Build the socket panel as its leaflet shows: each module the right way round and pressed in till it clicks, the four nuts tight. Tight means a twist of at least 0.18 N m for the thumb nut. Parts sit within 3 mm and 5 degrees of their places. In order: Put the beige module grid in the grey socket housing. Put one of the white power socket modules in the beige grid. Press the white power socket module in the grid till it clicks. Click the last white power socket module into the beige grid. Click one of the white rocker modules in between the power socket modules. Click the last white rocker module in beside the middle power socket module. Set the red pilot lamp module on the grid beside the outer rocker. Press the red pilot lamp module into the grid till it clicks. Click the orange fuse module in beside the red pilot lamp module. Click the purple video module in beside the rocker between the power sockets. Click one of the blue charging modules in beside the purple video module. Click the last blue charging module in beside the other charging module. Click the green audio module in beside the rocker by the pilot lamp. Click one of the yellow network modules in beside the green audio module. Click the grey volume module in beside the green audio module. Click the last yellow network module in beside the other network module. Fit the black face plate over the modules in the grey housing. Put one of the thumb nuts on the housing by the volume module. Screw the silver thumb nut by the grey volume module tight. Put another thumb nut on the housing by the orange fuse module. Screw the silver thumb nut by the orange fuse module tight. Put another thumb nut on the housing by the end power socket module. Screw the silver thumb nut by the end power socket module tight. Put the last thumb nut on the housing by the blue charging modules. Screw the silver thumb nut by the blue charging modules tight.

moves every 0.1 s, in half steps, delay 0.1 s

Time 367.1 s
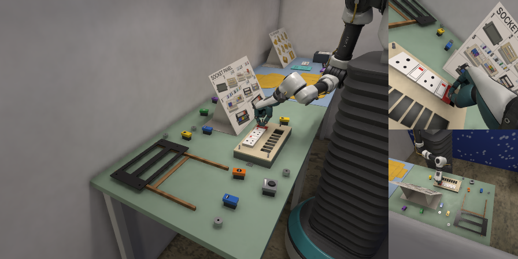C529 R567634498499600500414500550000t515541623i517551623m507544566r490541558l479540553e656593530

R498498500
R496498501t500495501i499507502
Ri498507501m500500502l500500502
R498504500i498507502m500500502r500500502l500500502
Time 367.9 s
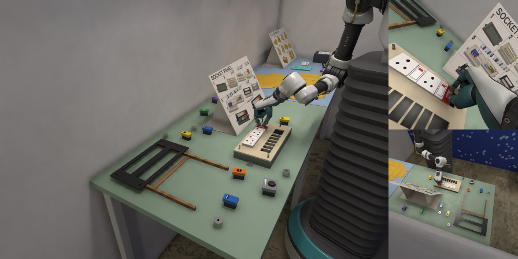C529 R567634498499600500413499550000t515536624i516556625m507543573r490540565l478539559e655593531

Rt501499501
R500510500i499507502
R500512500
R500516500i499507502
Rt501498500
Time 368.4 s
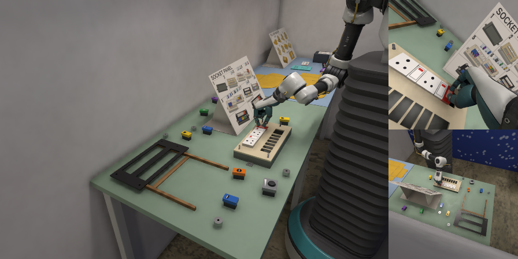C529 R567634498499600499413499550000t515536624i516558625m507544574r490540566l478539560e655593531

R502518500i498508501
R502520500
R502520500
R502522500
R500498498500500498500t502498501
Ri498508502
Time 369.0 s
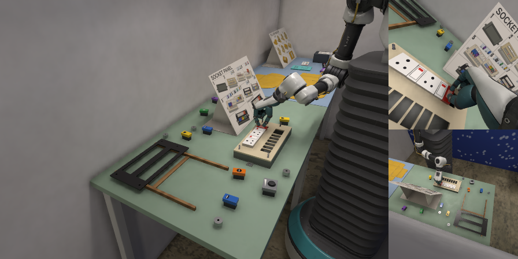C529 R567634498498600499413499550000t514536624i516558625m507544574r490540566l478539560e655593531

hold
Rt499501500
R502500498i499504501
Ri499503501
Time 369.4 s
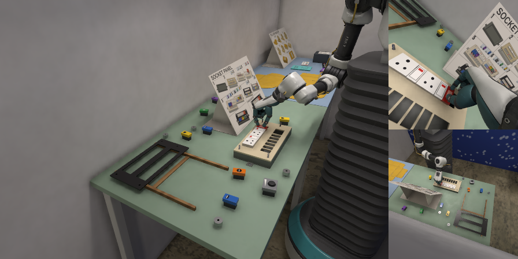C529 R567634498499600499413500550004t516534625i515562626m507544574r490540566l478539560e655593531

R502498500
R502490500i500501501
R502482500i499500500
R498476500i500497499
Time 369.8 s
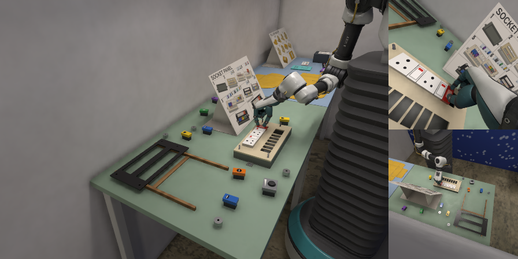C529 R567633498499600499413500550004t515535625i515564627m507544574r490540566l478539560e655593531

R500478498i501496499
R500486498i501497499
hold
hold
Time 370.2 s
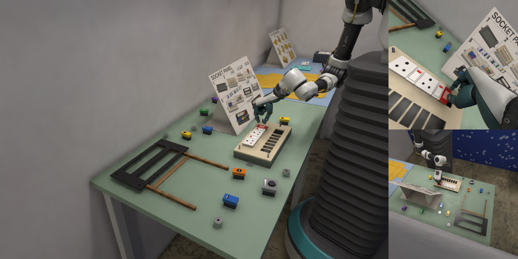C529 R567630498499600499413500550002t515535625i516560626m507544574r490540566l478539560e655593531

Ri500499500
Rt500495500i499504500
R496490489t500484500i499516500
R491482477t500474500i499526500
R484478460500498500500
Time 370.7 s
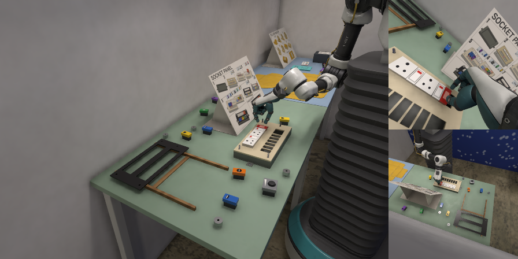C529 R566629497499600499413500550015t515526625i515568626m507544574r490540566l478539560e654593531

R477480448
R469488436500494500500
R463496428502490500500
R460500420500488500500
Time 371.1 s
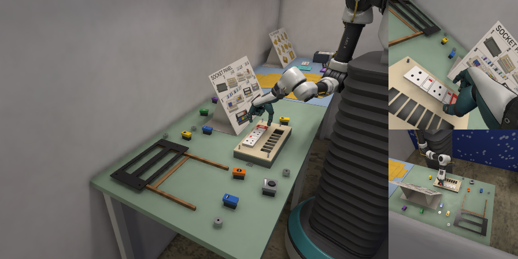C529 R561626487499600499412500548041t515508625i515585626m507544574r490540566l478539560e651595520

R460500413500488500500
R460498411500488500500
R460498411500488500500
R464498412500488500500
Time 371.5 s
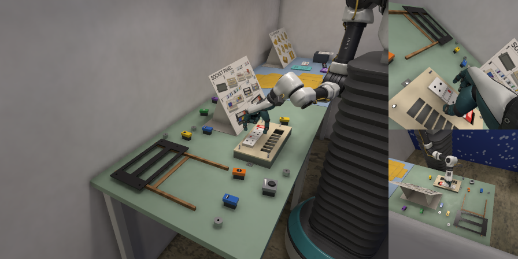C529 R553627471500600500408500540041t515508625i515585626m507544574r490540566l478539560e644594504

R464498412500488500500
R462498412500488500500
R460498413500488500500
R459498417500490502500
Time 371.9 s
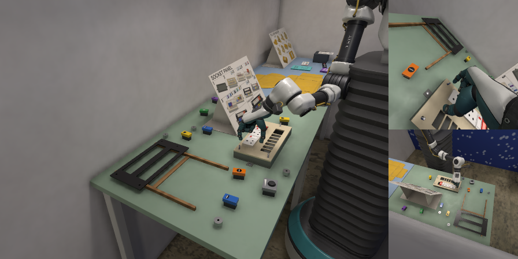C529 R545627454500600500406500533041t515508625i515585626m507544574r490540566l478539560e637591490

R462498420500490502500
R466502431498492502500
R469508438498492500500
R473514447
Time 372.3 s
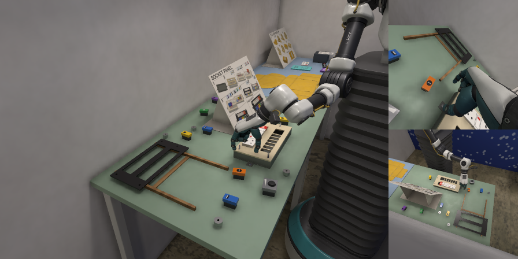C529 R537628439500600500404500527041t515508625i515585626m507544574r490540566l478539560e629584479

R478518452
R482520461500500502500
R487518468
R489512477
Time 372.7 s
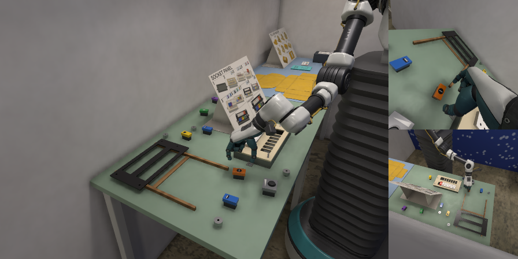C529 R533632430501600500403500526041t515508625i515585626m507544574r490540566l478539560e622578472

R492508482
hold
hold
hold
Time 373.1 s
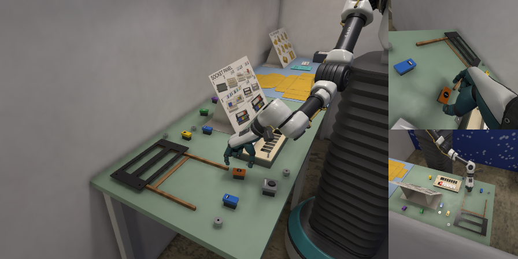C529 R531635427500600500403500526041t515508625i515585626m507544574r490540566l478539560e618574469

hold
hold
hold
R504496501
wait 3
R504506499
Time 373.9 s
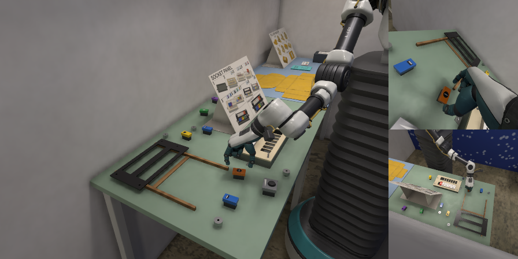C529 R531634428500600500403500526041t515508625i515585626m507544574r490540566l478539560e619574469

R505514497
R505520497
R502518498
R502516500
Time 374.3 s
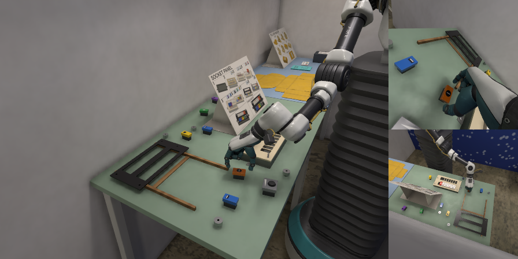C529 R531638427500600500403500525041t515508625i515585626m507544574r490540566l478539560e618574469

R503512503
R504510501
R504508501
hold
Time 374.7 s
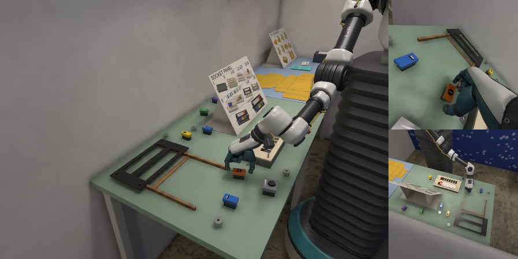C529 R532641427500600500403500526041t515508625i515585626m507544574r490540566l478539560e618573469

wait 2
Rt500505500i500497500
hold
Rt500505500i500496500
Rt500504500i500496500
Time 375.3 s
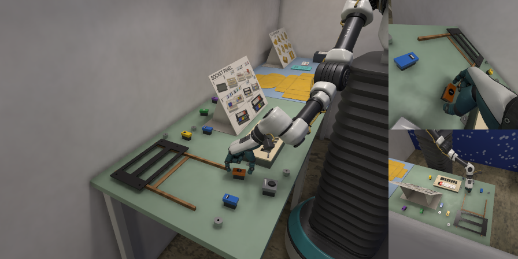C529 R532641427500600500403500526037t515511625i515583626m507544574r490540566l478539560e618573469

Ri500496500
Rt500503500i500495500
Rt500503500i500495500
Rt500504500i500494500
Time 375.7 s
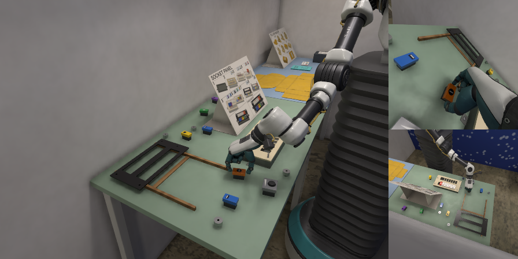C529 R532641427500600500403500526031t515515625i515578626m507544574r490540566l478539560e618573469

Rt500504500i500494500
Rt501500500i500498500
Rt501511498i501488497m500500499r500500499l501500499
Rt502523495i503477494m500500497r500500497l501500497
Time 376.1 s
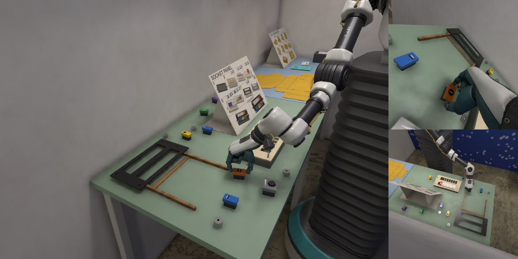C529 R532641427500600500403500526027t515517625i515574626m507543574r490540566l478539560e618573469

Rt502531491i504471490
Rm500500497r500500497
Rt502531491i504470490m500500497r500500497l500500498
Rm500500497l500500498
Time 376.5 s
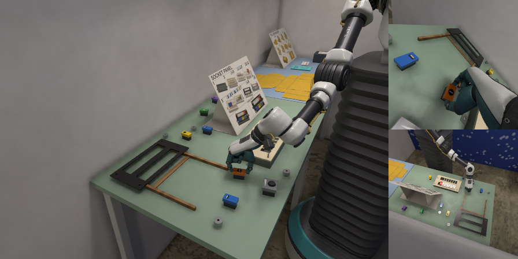C529 R532641427500600500403500526024t515519624i515572625m507544571r491540563l479539557e618573469

Rm500500497r499500497l500501498
Rm500500497r499500497l501501498
R502488498
R502476500m500500497r500501498l500501498
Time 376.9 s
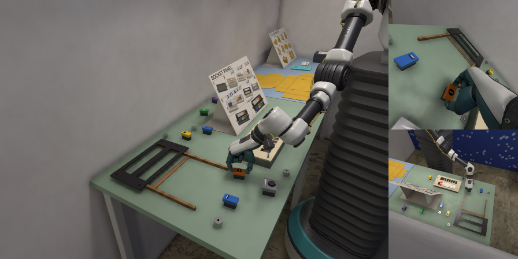C529 R532641427500600500403500526024t515519624i514572625m507544567r490540559l479540554e618573469

R502462500
R504452501
R503442503m500501499r500501499l500501498
R502436509
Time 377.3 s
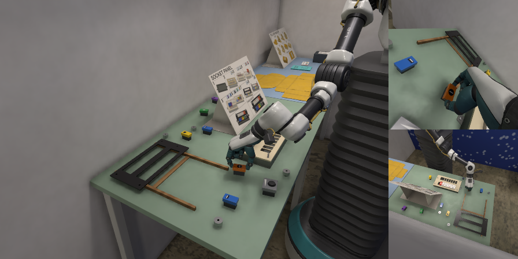C529 R531636427500600500403500526024t515519624i514572625m507544564r490541557l478541552e619574469

R504442528
R511460554500498500500t501531491m500501499r500501499
R518482578500496500500
R520490586
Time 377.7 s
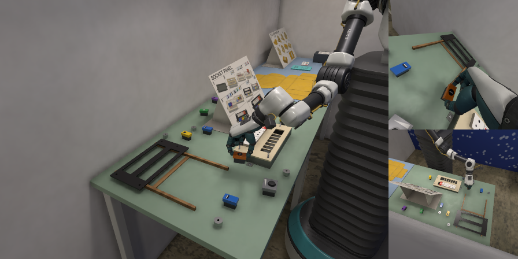C529 R532626432500600500403500525025t515519624i514572625m507545563r490542556l478542551e622578473

R520492586502496500500
R519492582502496500500
R519494582
R519492582500496500500
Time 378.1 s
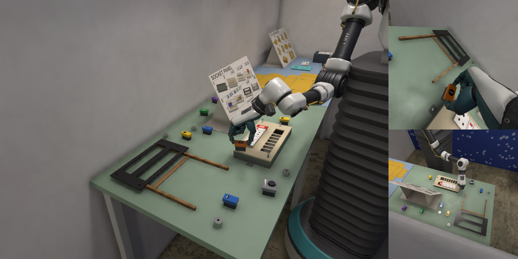C529 R536625449500600500403500522025t514519624i514572625m507545562r490542556l478542551e628587486

R520492586
R518490586500496500500
R525492583500500500500
R537492576500506500500
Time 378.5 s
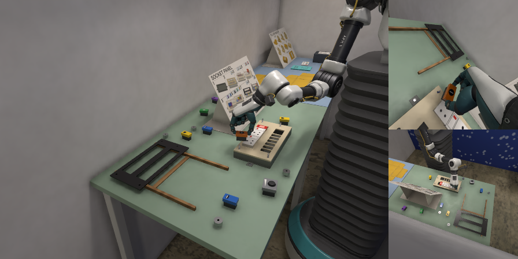C529 R539624465499600500402500520025t514519624i514572625m507545562r490542556l478542551e631591502

R550496568500514500500
R558500564502520500500
R560502560502522498500
R561500559500522498500
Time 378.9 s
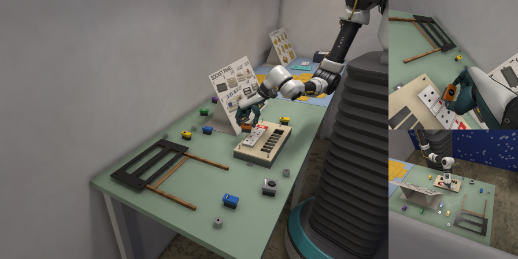C529 R547623479499600500404499527025t514519624i514572625m507545562r490542556l478542551e638593515

R559500558500522500500
R558502554500520500500
R555502549500518500500
R551500546500516498500
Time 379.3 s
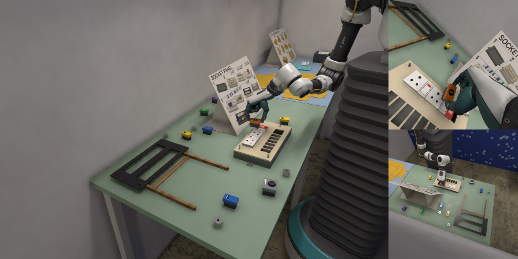C529 R559624491499600500409499541025t514519624i514572625m507545562r490542556l478542551e647594525

R546498541502516498500
R539498535502514498500
R532504530500512500500
R525514524500510500500
